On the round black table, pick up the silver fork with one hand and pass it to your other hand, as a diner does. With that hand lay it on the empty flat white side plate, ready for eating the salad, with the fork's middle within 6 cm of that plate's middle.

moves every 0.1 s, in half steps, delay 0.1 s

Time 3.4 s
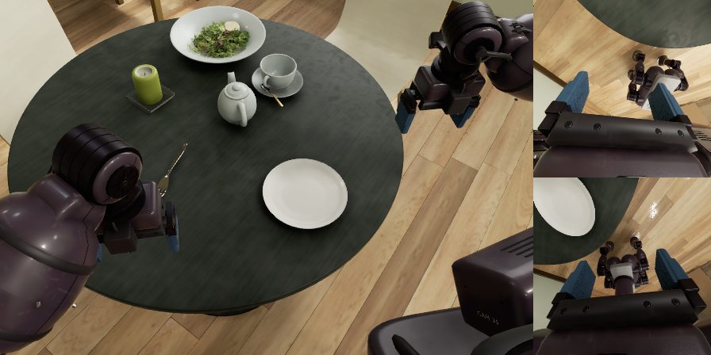C554 R576638381500600500599500517094e658619372 L458638317500600500599500517094e417629249

hold
R499512502498500499500e495522507 L499510502498500499500e500510504
R498534504e489558519 L500528504e498534514
R499554506496500500500e486590531 L499546506496500500500e496556518
R499552506e485594535 L498548505e497558512
R500530500502500501500e483576534 L500534500502500501500e498546504
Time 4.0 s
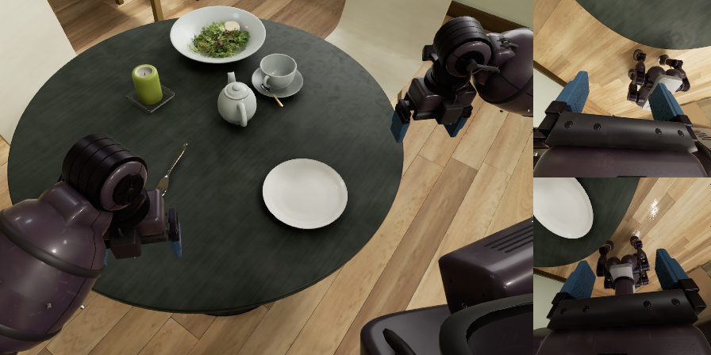C554 R576647382500600497599501517094e656630376 L458645318500600497599501517094e417635252

R500504491506500501500e489538524 L501514492504500500500e500528496
R501494492 L501500492504500500500e501510494
hold
R501498498
hold
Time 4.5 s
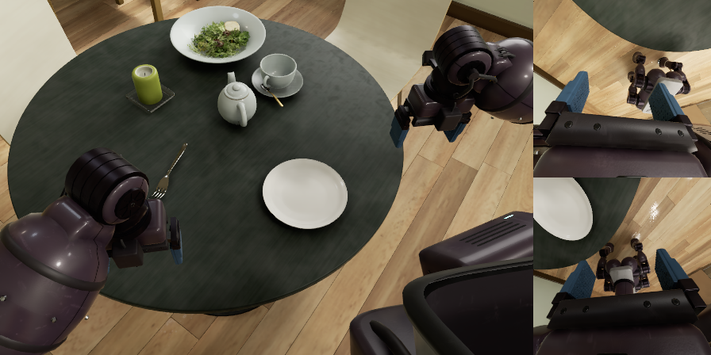C554 R576648381499600501599500517094e654640381 L458647316500600501599500517094e417641251

hold
L498508514500500500494e500482500
L496516529502502501487e500466500
L494526548504504502500e500454504
R500502500 L491532564508508501481e500456515
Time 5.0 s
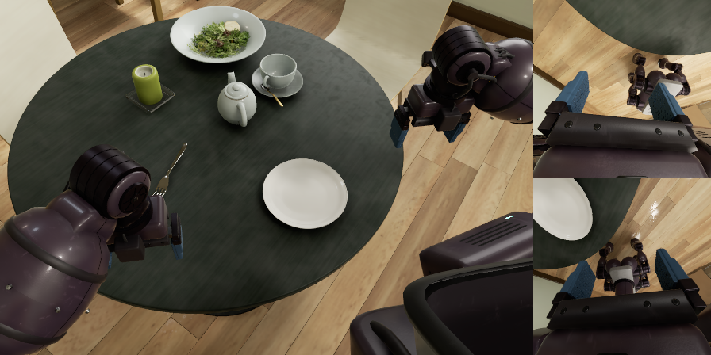C554 R576648381500600500599500517094e654640381 L457650321499600501599500516093e417638251

L488540580513512501500e499462528
L484548591517514501493e500468535
L481550597517514501500
L481548597517514501494
L482544595517514501500
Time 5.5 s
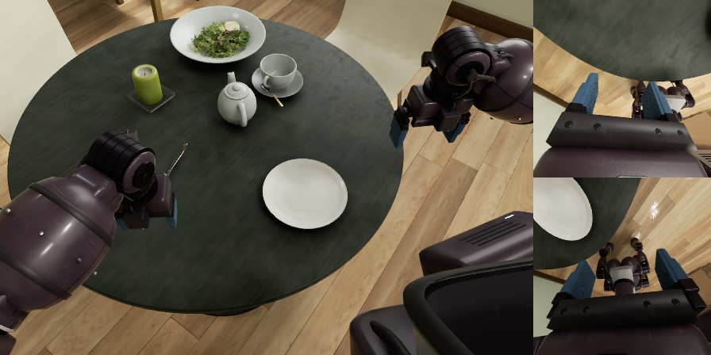C554 R576648381500600500599500517094e654640381 L454662343499599512600500505062e417627259

L480544594517514501493
L482544595518514499500
L484546596518516499494
L483546597518516499500
L480546598518514499493
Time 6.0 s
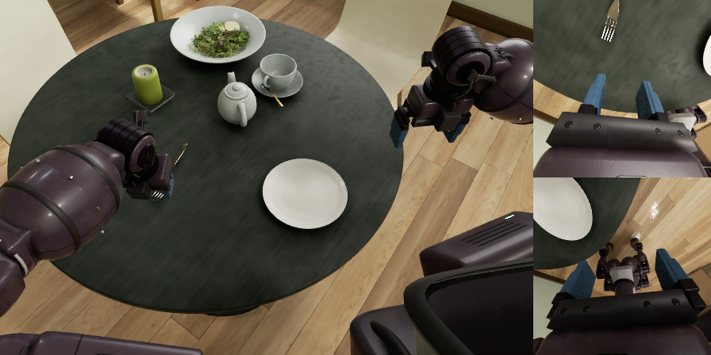C554 R576648381500600500599500517094e654640380 L449674368502596526600500492049e420615274

L483548597518514499500e532460586
L486550595517514497494e535474588
Re499504502 L487556588517514497500e534494585
L487556584517514497500e533508578
L494554567514510498500e528518569
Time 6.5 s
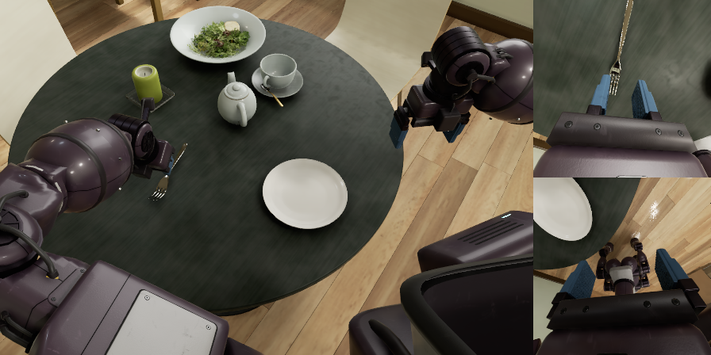C554 R576649381500600500599500517094e654641381 L445688392508592539598500479036e429606296

L502550554510508498500
L504546535
L504532521
hold
L502502501
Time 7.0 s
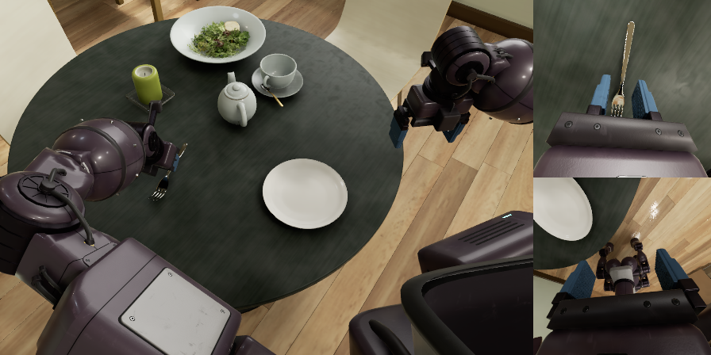C554 R576648381500600500599500517094e654640381 L445699403512589543597500474036e434611310

L500504500
hold
L500502500
L503512503
L507526510502500501500
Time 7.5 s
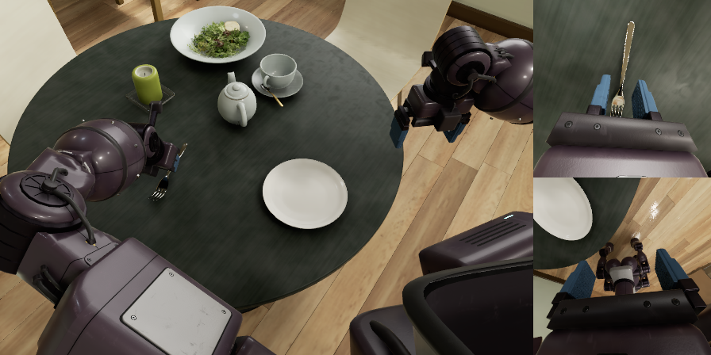C554 R576648381500600500599500517094e654640381 L445699403512589544597500474036e434611310

L506530511
L502526510
L504520506
L506518507500500500464
L502512505
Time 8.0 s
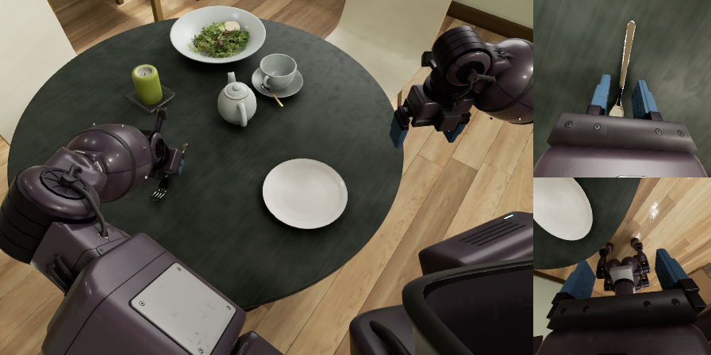C554 R576648381500600500599500517094e654640381 L447706405511589544597500474036e437614314

L501506503
hold
hold
hold
hold
hold
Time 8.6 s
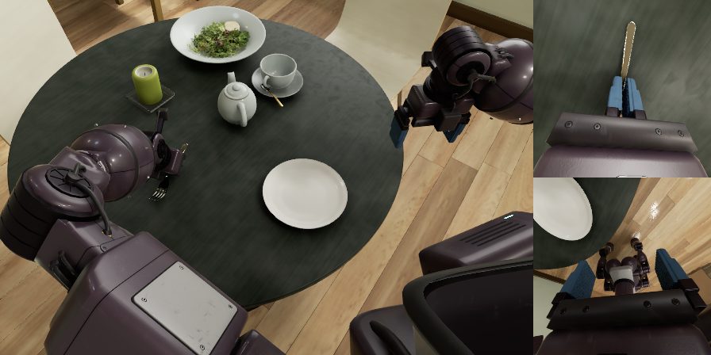C554 R576648381500600500599500517094e654640381 L447707406511589544597501474006e437615316

R488504497500498500495e498484499 L500484500
R476510494502496501489e493472501 L499464502500504500500
R464514493503490499500e485468504 L502450501500514500500
R458520492502482501484e475474507 L505456493498524499500
R446524494502474501500e467470510 L513462490500532500500
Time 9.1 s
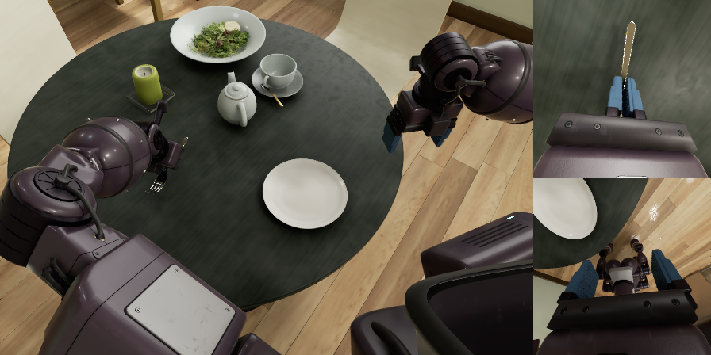C554 R570651380500600501598500522078e652636381 L447700405514589543595501468006e436613313

R440524491504470502495e463464510 L520464485500536500500
R439522488504470502500e460458506 L526464481501538498500
R440524487504470502495e456474507 L530470476501538498500
R439528488504468502500e450498509 L532476473500538500500
R440530493503468503494 L533482471499538502500
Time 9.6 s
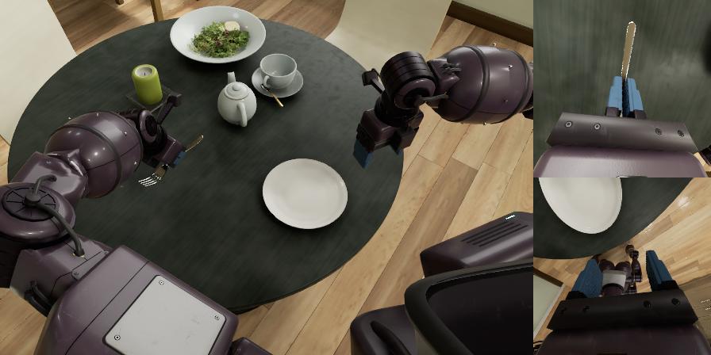C554 R555657377498600504588500547068e642627383 L453691400528589537579501439006e432613307

R440528493503468503500 L535486472500538500500
R441526489503468503495 L536490468498536499500
R441528489503468503500 L534494467498536499500
R440530491503468503495 L536500468500538500500
R440528491503468503500 L535500470500538500500
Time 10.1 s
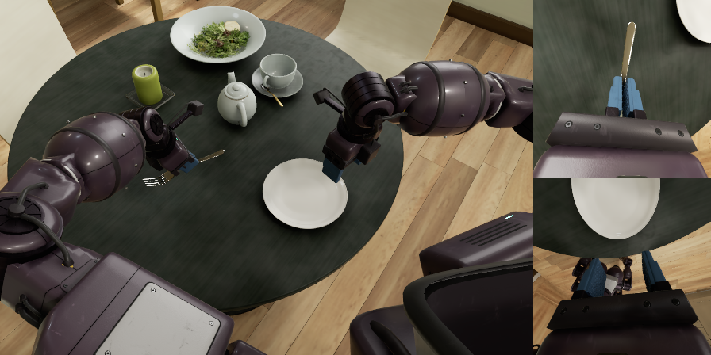C554 R539665375495600505570500571052e628632385 L462688392538589525554500416006e430613303

R439528490503468503495 L533498469500538500500
R438528492503468503500 L534500467498536499500
R438528492503468503494 L534502467498536499500
R437526489503468503500 L533500469500538500500
R438526488503468503495 L534496467500538500500
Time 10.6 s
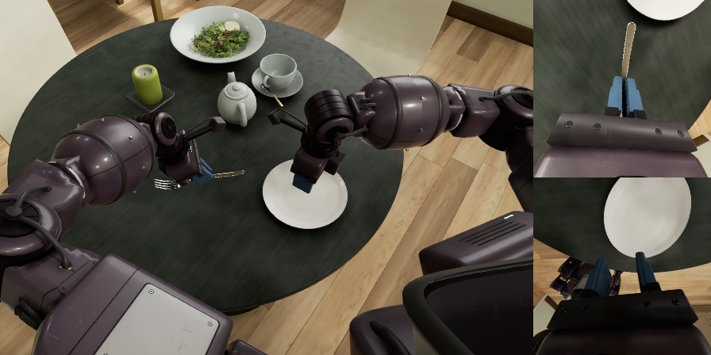C554 R523672373491599505547500588041e613636384 L471688384544589510523500403006e430613303

R439524488502468505500 L534498467500538500500
R440524491502470505500 L533500469500536500500
R447522492500476504500 L530500472500532500500
R454520490501480503500 L526500472500528500500
R465516491501488503500 L523500477500520500500
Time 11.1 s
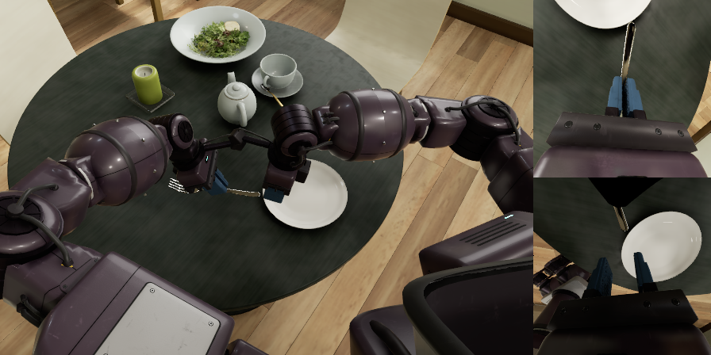C554 R507679370487599503522500597036e600640381 L479688376545589496491501400006e430613304

R473514492500494500500 L522500481498512499500
R484508497500498500500 L514500489
hold
L500498500500500500500
hold
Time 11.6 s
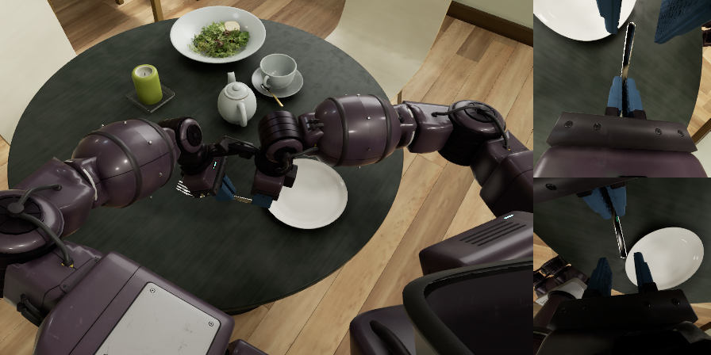C554 R502681369486599502518500598036e595641379 L483688373545589492483500401006e430612304

R498504499 L500500500
R491514500
R481528503
R481538504
R485540504
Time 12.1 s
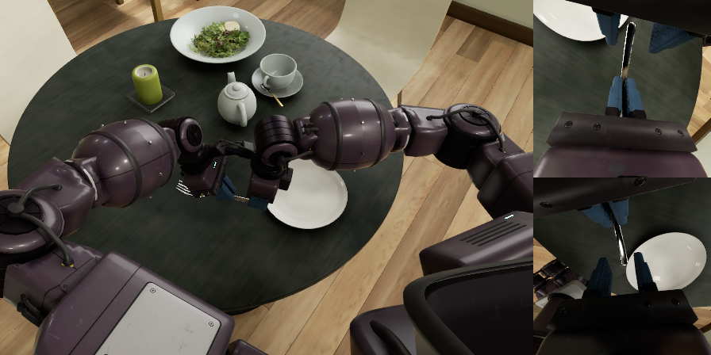C554 R500685369486599502518500598036e593643378 L483688373545589492483500402006e430612304

R492530503
R495520502500500500464
R497512501
hold
hold
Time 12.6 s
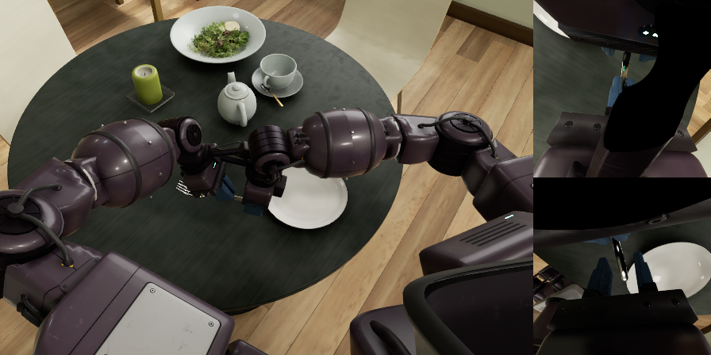C554 R498691370486599502518500598036e591646377 L483688373545589492483500402006e430612304

R501500498
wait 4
L499498502500500500530
hold
hold
L497496501
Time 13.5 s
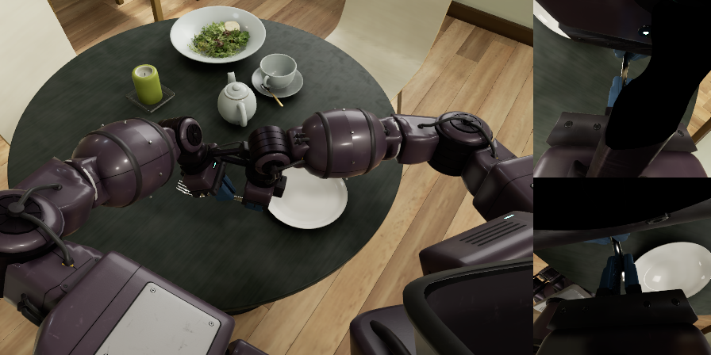C554 R498691370486599502518500598010e591647377 L483688373545589492482500402006e431612304

L491482500
R502500501 L481466503
R514500502500504500500 L468450503
R532502506500508500500 L455442504
R552502512499516497500 L435444504
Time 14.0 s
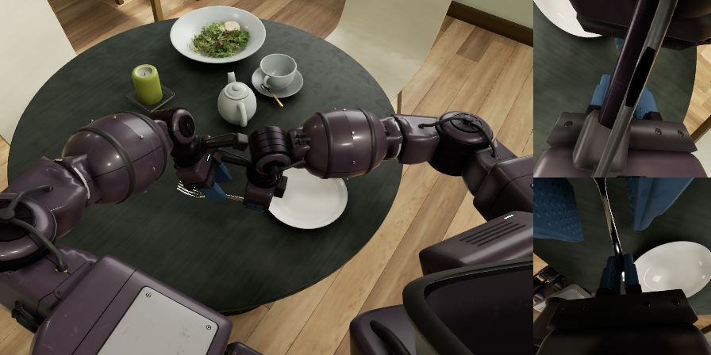C554 R499691370486599502519500598010e592647377 L479681373545589492483500402036e429611301

R566504514499524497500 L421452505
R580504518498530495500 L422466503500500500500
R593506522496534494500 L432478500
R600506522496536494500 L452488499
R598508520496536494500 L468492499
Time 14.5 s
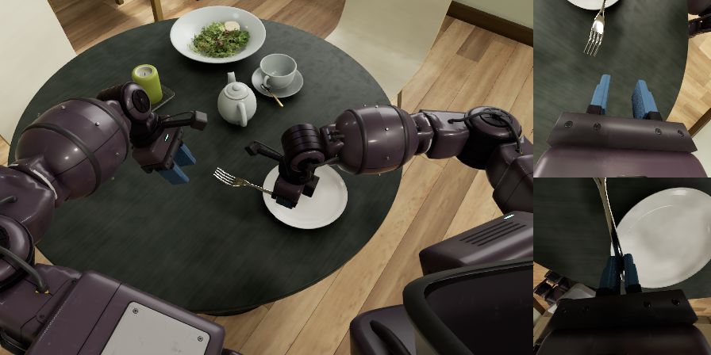C554 R518692374490599504540500592010e608647382 L461670374545589492483500402036e427610294

R587512517496534494500 L485496500
R572520515496528494500
R547526512497518497500
R525526507499510497500 L500500500
R509516504
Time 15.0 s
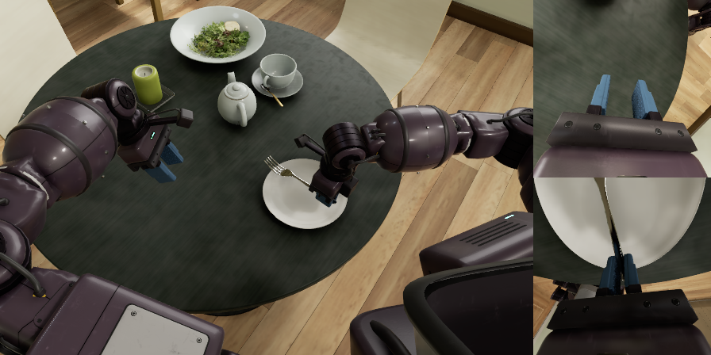C554 R538697378496600503563501578010e627650384 L457669374545589492483500402036e426610293

hold
hold
R500500500
R500502500
R500514500
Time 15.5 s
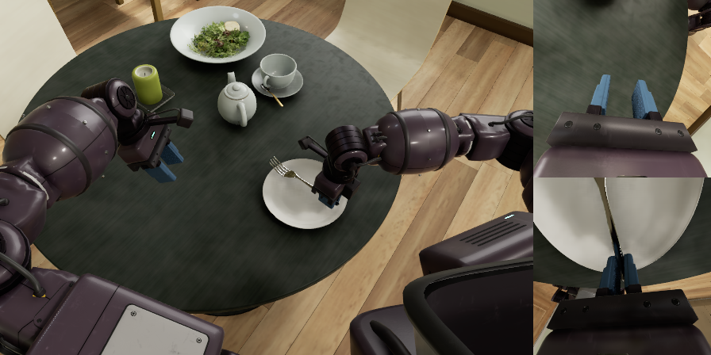C554 R539699379496600503564500576010e628651383 L457669374545589492483500402036e426610293

R500526500
R498530499
R498522499
R500512500
R500506500502500501516
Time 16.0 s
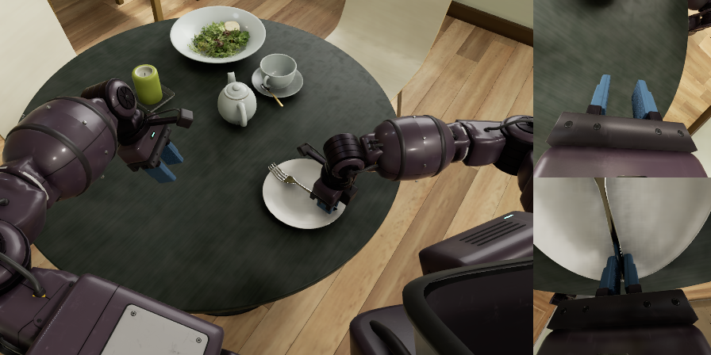C554 R539705379496600503564500576010e627653383 L457669374545589492483500402036e426610293

R502506501500500500500
R501506498
hold
hold
hold
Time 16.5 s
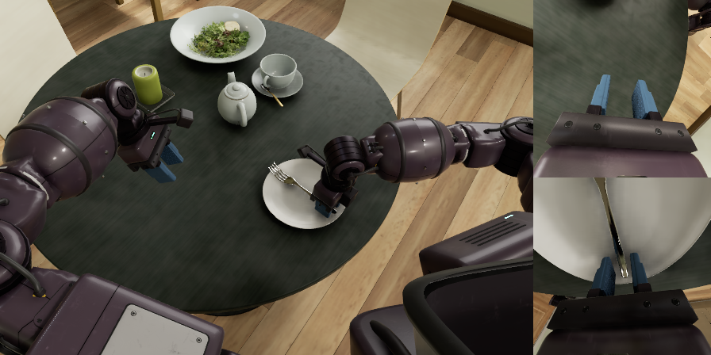C554 R539706378496600503564500576026e628654383 L457669374545589492483500402036e426610293

hold
hold
R500480500
R503458499
R506436496
R514426489
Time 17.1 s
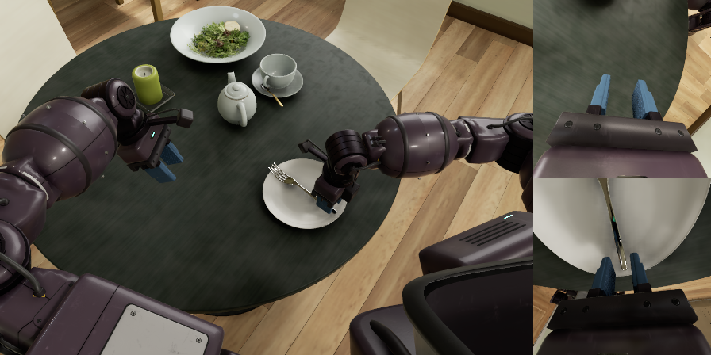C554 R540700378496600503564500576026e628652383 L457669374545589492483500402036e426610293

R526420470
R539424452
R542438444
R541452448
R532468462
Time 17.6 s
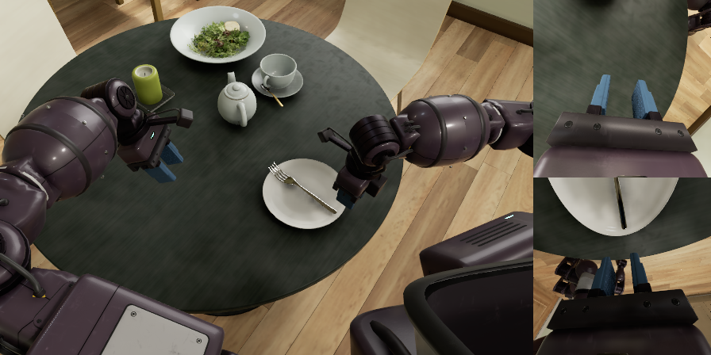C554 R548681368496600503564500576026e634642384 L457669374545589492483500402036e426610293

R523478477
R512490488
hold
R500500500
hold
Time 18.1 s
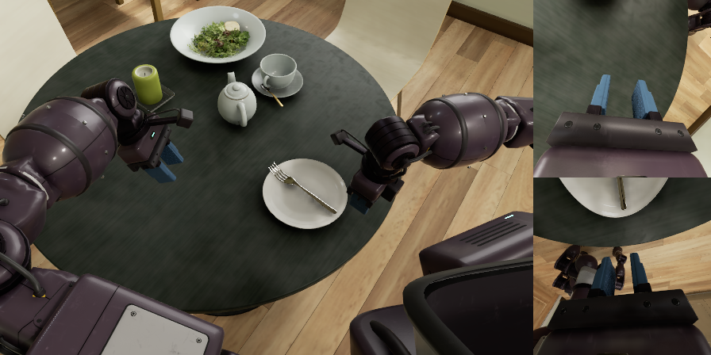C554 R552677364496600503564500576026e637640384 L457669374545589492483500402036e426610293

hold
hold
hold
hold
hold
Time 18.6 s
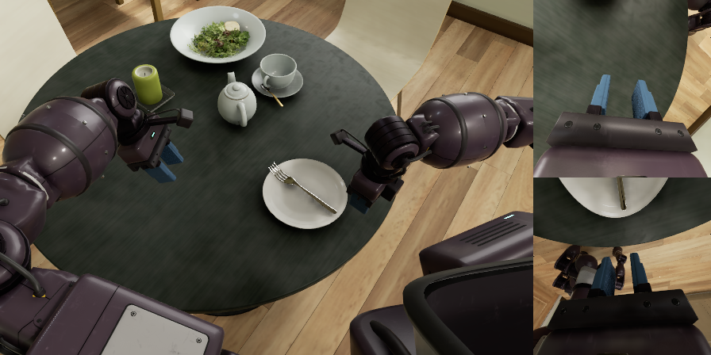C554 R552677364496600503564500576026e637640384 L457669374545589492483500402036e426610293

hold
hold
hold
hold
hold
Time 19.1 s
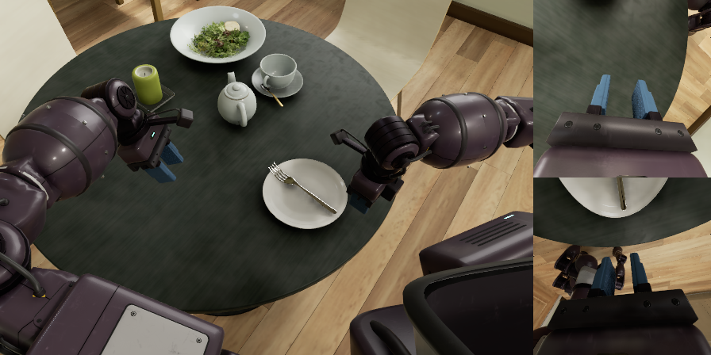C554 R552677364496600503564500576026e637640384 L457669374545589492483500402036e426610293

done
